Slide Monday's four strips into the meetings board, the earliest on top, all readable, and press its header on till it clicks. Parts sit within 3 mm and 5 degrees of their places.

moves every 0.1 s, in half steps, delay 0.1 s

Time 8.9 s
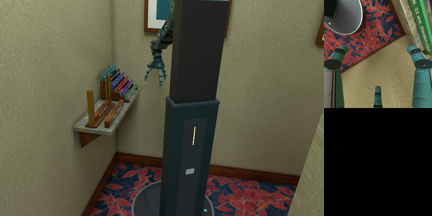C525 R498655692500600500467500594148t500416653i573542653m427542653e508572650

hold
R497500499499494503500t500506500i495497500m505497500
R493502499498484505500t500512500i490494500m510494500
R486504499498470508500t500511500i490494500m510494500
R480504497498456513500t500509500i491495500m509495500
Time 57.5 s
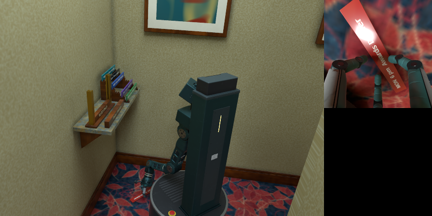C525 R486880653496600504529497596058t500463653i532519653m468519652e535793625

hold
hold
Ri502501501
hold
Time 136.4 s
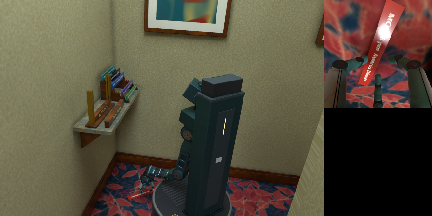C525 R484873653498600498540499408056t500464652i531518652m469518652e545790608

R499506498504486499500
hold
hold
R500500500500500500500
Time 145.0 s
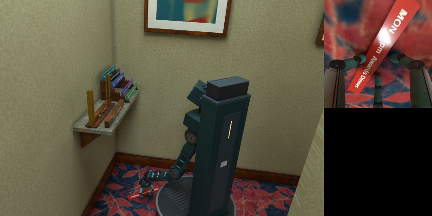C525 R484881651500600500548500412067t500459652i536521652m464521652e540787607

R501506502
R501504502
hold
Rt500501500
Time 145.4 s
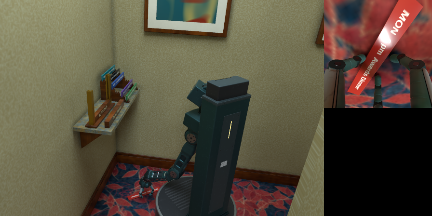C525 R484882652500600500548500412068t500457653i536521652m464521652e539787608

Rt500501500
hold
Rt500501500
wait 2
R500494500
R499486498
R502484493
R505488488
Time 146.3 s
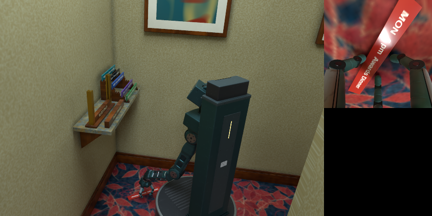C525 R484880652500600500548500412067t500458653i536521652m464521652e541788606

R508496490
R505500495
hold
hold
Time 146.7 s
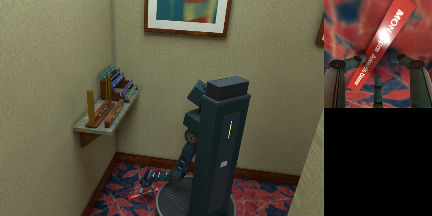C525 R485879650500600500548500412067t500458653i536521652m464521652e542788605

hold
R502502501
R503506503
R502506501
R502504499500502500500
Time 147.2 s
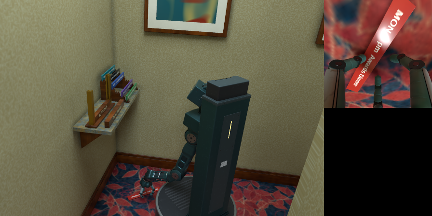C525 R485880650500600500548500412067t500458653i536521652m464521652e542788605

R501504498
hold
R500504500
hold
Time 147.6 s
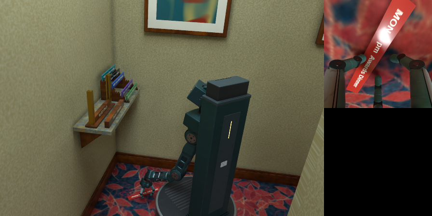C525 R485880650500600500547500412067t500459653i536521652m464521652e542788605

hold
Rt500499500
hold
hold
Rt500499500
R500502500
R501504502
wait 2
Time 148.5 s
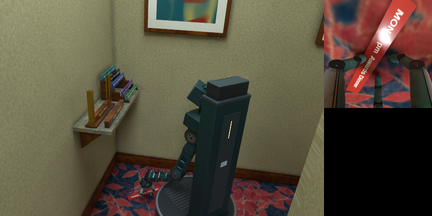C525 R485880650499600500547501412066t500459652i536521652m464521652e542788606

Rt500498501
hold
Rt500497501
Rt500497501
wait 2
R501504502t500497501
Rt500496501
R501506502
R499506502
hold
Rt500494502
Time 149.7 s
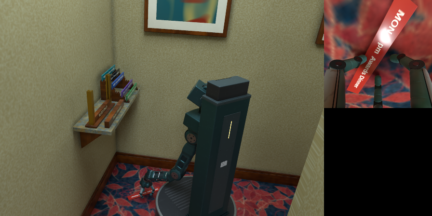C525 R485880651499600501547501412065t500461652i536521652m464521652e541788606

Rt500493502
Rt500492502
R502506499
Rt500491502
Rt500497501
R499506502t500497501i498499500m502499500
Rt500500501
R499506504t500502500i496497499m504497499
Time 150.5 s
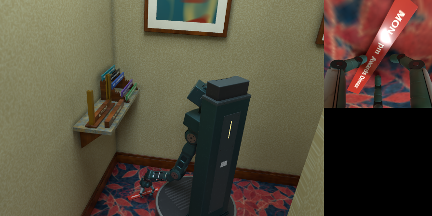C525 R485880651499600501547501412062t500463652i535520652m465520652e541788606

Rt500510497i487492496m513492496
R500508500t500498500i499499500m501499500
Rt500496501
Rt500493502
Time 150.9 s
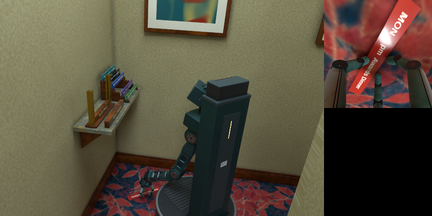C525 R484881652499600501547501412052t500467651i530517652m470517652e540787607

Rt500493503
Rt500492503
Rt500491503
hold
R502508499t500490503
Rt500490503
Rt500489503
R502510499t500488503
R502512499t500487503
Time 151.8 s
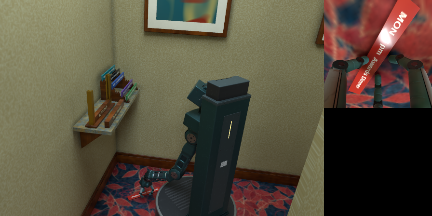C525 R484881652499600501547501412057t500466652i533519652m467519652e541787607

Rt500486503
R502512499t500485503
hold
Rt500484503
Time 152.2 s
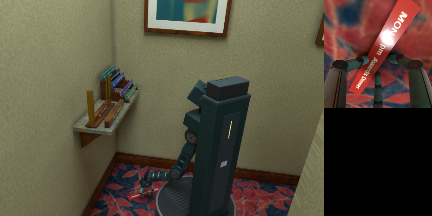C525 R484881652499600501547502412057t500465652i533519652m467519652e540787607

Rt500488502
Rt500501499i497499500m503498500
Rt500513496i487493496m513493496
R500502500t500518495i483490494m517490494
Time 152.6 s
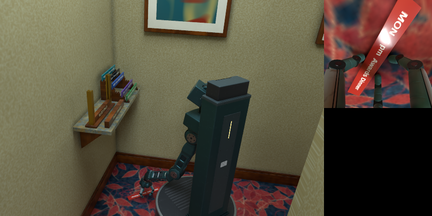C525 R485882652500600500547501412058t500457653i530517652m471517652e540787607

R500492500t500513497i489494497m510494497
R500482500t500504500i503502501m497502501
R501484498t500500501i511506503m489506503
R504490493i512507503m487507503
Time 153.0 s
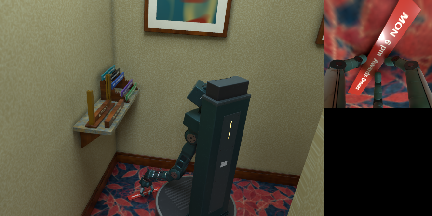C525 R485879652500600500547500412051t500462652i527516651m473515651e541788606

R506496490t500498500i510506502
R504498491i504502501
Rm499500500
Ri499500500
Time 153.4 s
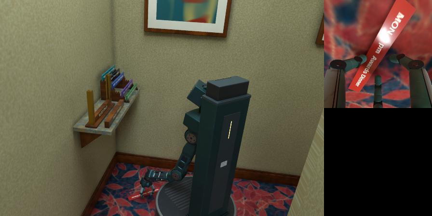C525 R486879650500600500547500412065t500460652i535520653m465520653e543788605

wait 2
R499500498
R501502496
R501504496
R499506498
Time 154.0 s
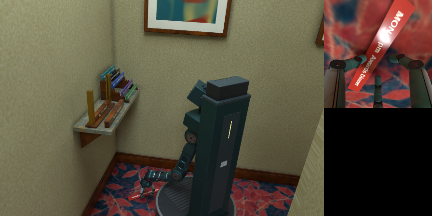C525 R486879649500600500547500412065t500460652i535520653m465520653e543788605

R498506501
R500506500
R501504502
R501504502
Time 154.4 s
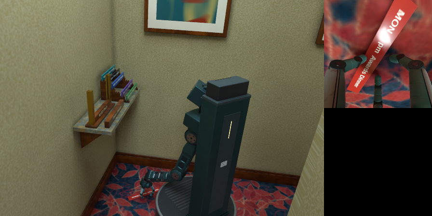C525 R485880649500600500547500412064t500460652i535520653m465520653e542788605

R500504500499500498500
hold
hold
R501506502t500499501
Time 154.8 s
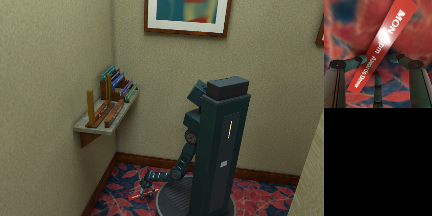C525 R485880650500600500547500412064t500461652i535520653m465520653e542788605

R500508506
R496508509t500498501
R495508512
R493508514t500493502
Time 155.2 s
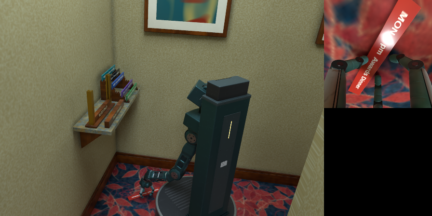C525 R484881651500600500547500412062t500463652i535520653m465520653e540787607

R493506514t500494502
R493500512t500499500
R496500509
Rt500501499
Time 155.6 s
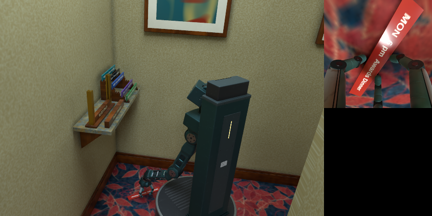C525 R483882654500600500547500412065t500459653i535520653m465520653e537786609

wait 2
R500502500
R501504498t500502500i497498499m503498499
Ri496498499
Rt500506499i491495498m509495498
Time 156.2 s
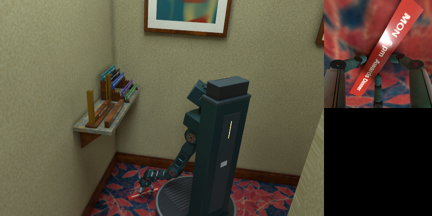C525 R483882654500600500547500412062t500461652i534520652m466520652e537786609

Rt500511497i485491496m515492496
Rt500514497i484490495m517490495
Rt500513497i487493496m513493496
Rt500512498i491495498m508495498
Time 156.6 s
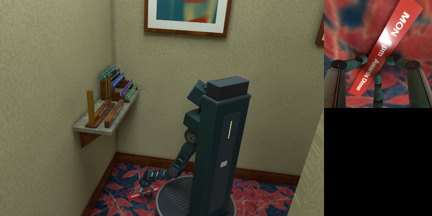C525 R483882654500600500547500412048t500462652i525515651m474515650e537786609

Rt500509498i496498499m504498499
Rt500507499i499499500m501499500
Rt500506499i500500501m500500501
Rt500505499i501501501m499501501
Rt500504500i502501501m498501501
R500498500t500503500i502501501m497501501
R500492500i503502501
R500488500t500503499
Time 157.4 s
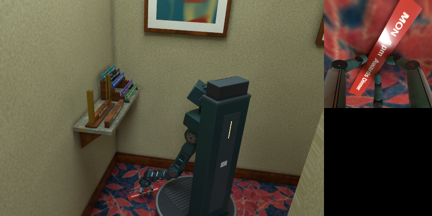C525 R483881654500600500547500412053t500462653i528516652m471516652e538786609

R500484500t500502499m498501500
R502488499i503502500m497502500
Rt500499500
Ri502501500
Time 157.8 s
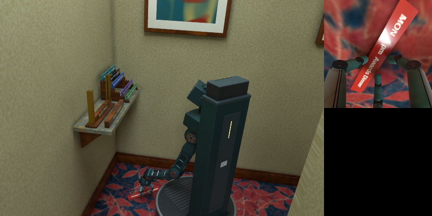C525 R484879654500600500547500412056t500464652i531518652m469518652e539787608

hold
hold
R498502501t500494500i505503500m495503500
R498502501502498501500t500488500i510506500m490506500
R498502501t500484500i514508500m486508500
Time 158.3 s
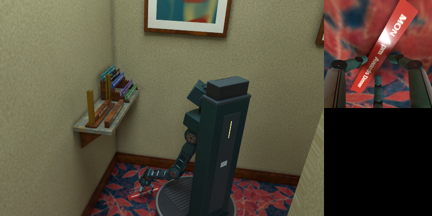C525 R483879654500600500548500412067t500458652i536521652m464521652e539787608

Rt500483500i516509500m484509500
Rt500482500i516509500m484509500
Rt500482500i516509500m484509500
Rt500483500i516509500m484509500
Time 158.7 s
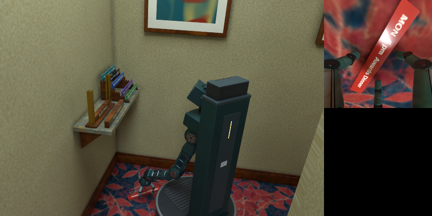C525 R483879654500600501548501412111t500436653i555532653m445532653e539787608

Rt500481500i516509500m484509500
Ri513508500m487508500
Rt500492500
Rt500497500
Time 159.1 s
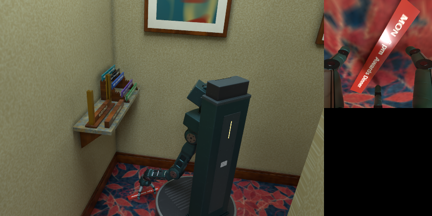C525 R483879654500600501548501412148t500417653i572542653m427542653e539787608

hold
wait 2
Rt500501500
Rt500513505i492495504m508495504
Rt500546511i475486509m524486509
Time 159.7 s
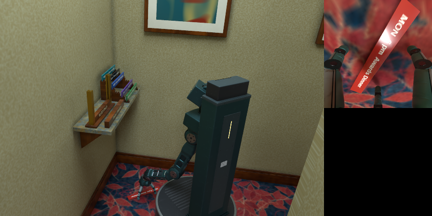C525 R483879654500600501548501412148t500416653i573542653m427542653e539787608

Rt500577504i456475510m542476510
Rt500595483i457475506m550471505
Rt500573475i463479501m536479501
Ri470483498
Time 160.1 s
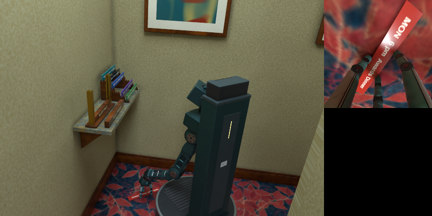C525 R483878654500600501548501412068t500476663i545526663m455526663e540787608

Rt500534480i476486497m522487498
Rt500509492i494496499m503498500
Rt500505495i496498499m504498499
hold
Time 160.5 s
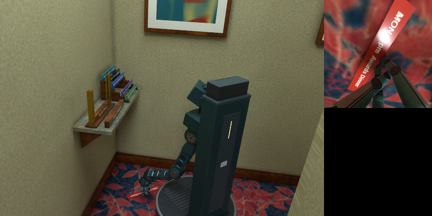C525 R483879654500600501548501412033t500533637i517510662m482511663e539787608

R500484500500502500500i498499499
R501462498500504500500
R503454495501514498500
R506462492503526497500i501501501
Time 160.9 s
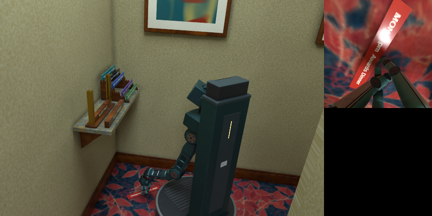C525 R483874654500600501546501411030t500535635i514508661m485509661e542788605

R506474492506534498500
R508482492508538498500
R506486492508538498500
R505486495508538498500
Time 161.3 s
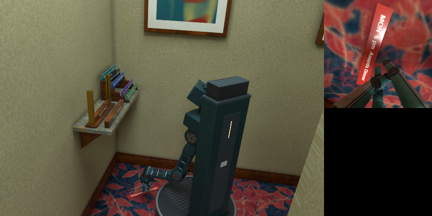C525 R485869652502600505523505403031t500535635i516509662m485509661e542788603

R507486494505538497500i501500500
R507488494505538497500
R507488494507538496500
R506488492508538498500i500500499
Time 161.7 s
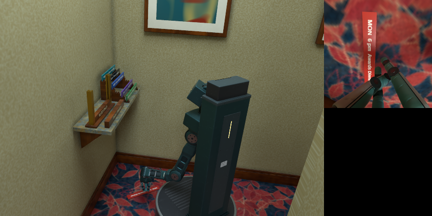C525 R486867651505599509497509400031t500535635i516509662m485509661e539787603

R506486492506538498500
R509488494505538497500
R507486494507538496500
R509486494508538498500i500500501
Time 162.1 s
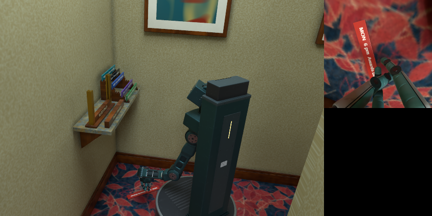C525 R488864650509599512470514406031t500535635i515509661m485509661e535786604

R506486492506540498500
R506488492505540497500
R504488491505538497500
R506488490505538497500
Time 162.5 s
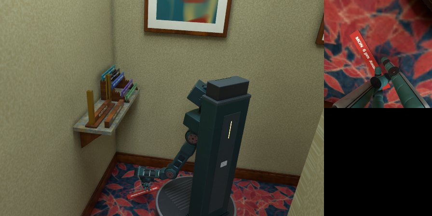C525 R489861648514598514446519418031t500535635i516509662m485509661e529784605

R506486492506538498500
R507486494508538498500
R509488494508538498500i501500500
R507488494505536497500
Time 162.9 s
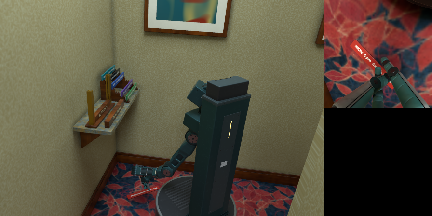C525 R491858646519597514426524437031t500535635i515509662m485509661e524781607

R507490494503530497500
R503492497504522499500
R504496499502512499500
R500498500500506500500i499500500
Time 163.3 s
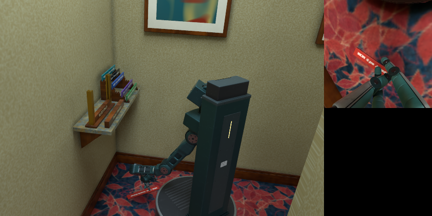C525 R492857645522597513416526453031t500535635i516509662m485509661e521780609

hold
hold
hold
Rt500492507i505503500m495503501
Rt500463523i522513501m478513502
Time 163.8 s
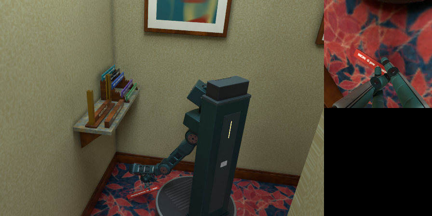C525 R492856645523597513415526454031t500535635i515509662m485509661e521779609

Rt500431527i541524497m458524497
Rt500407514i550529491m452527492
Rt500418497i540523489m461523489
hold
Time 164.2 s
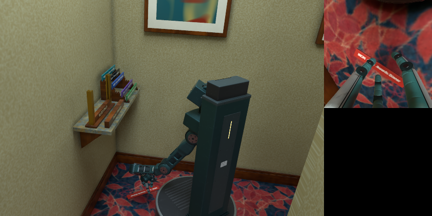C525 R492856645523597513415526454103t500453663i557533659m443533659e521779609

Rt500476492
hold
hold
B506500500
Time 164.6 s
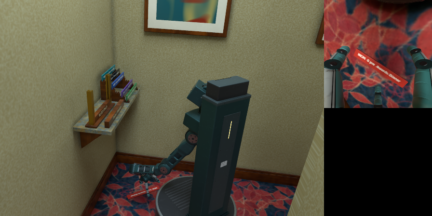C525 R492856645523597513415526454148t500416653i573542652m427542653e521779609

B519500500
B534500500
B540500500
B533500500
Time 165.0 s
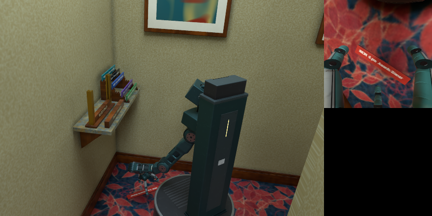C525 R487856653523597513415526454148t500416652i573542652m427542652e515779618

R500498500 B517500500
hold
hold
hold
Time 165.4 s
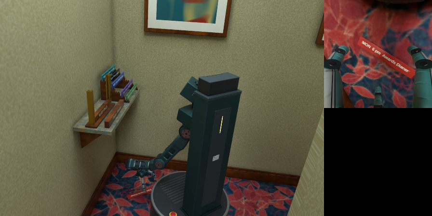C525 R484856658523597513415526454148t500416652i573542652m427542652e512779622

hold
hold
hold
R500508500e500508500
R500524500e500524500
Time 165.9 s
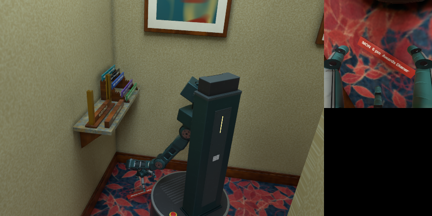C525 R484857658523597513415526454148t500416652i573542652m427542652e512780622

R500542500e498538501
R500552500e496542501
R500554500e494540502
R500546500e498542501
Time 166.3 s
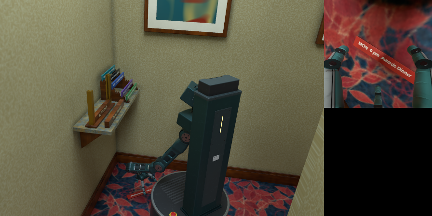C525 R484867658523597513415526454148t500416652i573542652m427542652e511787622

R500534500e506546498
R500518500e508538498
hold
hold
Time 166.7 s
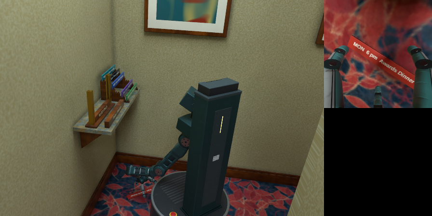C525 R484871658523597513415526454148t500416652i573542652m427542652e513795622

hold
hold
R498510501
R498520501
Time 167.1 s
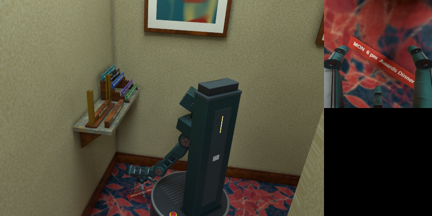C525 R484872658523597513415526454148t500416652i573542652m427542652e512794622

R498526499500498500500
R498526499
R498524501
R498520501
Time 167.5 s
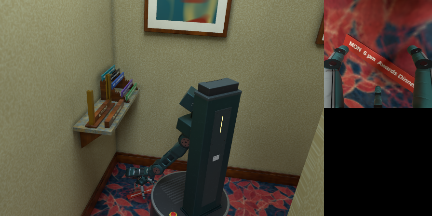C525 R483877658523597513416526453148t500416652i573542652m427542652e508791623

R498512501
hold
hold
hold
hold
